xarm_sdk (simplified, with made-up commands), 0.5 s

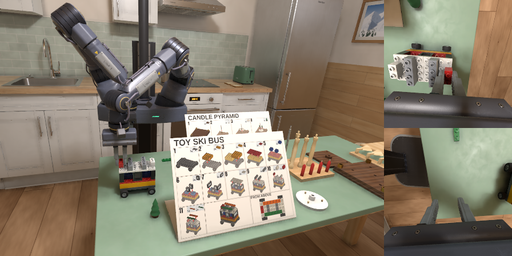R 310 -61 892, 0 0 -100, 99 16 0, 41. L 549 -79 886, -1 0 -100, 9 -100 0, 14. Base. Camera 1311 12 1298, -92 20 -34, 18 98 6
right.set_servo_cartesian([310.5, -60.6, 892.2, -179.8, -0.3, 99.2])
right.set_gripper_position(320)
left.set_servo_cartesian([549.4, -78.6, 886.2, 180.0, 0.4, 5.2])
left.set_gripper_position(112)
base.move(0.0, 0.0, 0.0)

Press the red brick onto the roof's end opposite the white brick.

right.set_servo_cartesian([310.3, -60.6, 892.4, -179.9, -0.2, 99.2])
left.set_servo_cartesian([548.5, -78.6, 883.2, 180.0, 0.4, 5.2])
left.set_gripper_position(3)
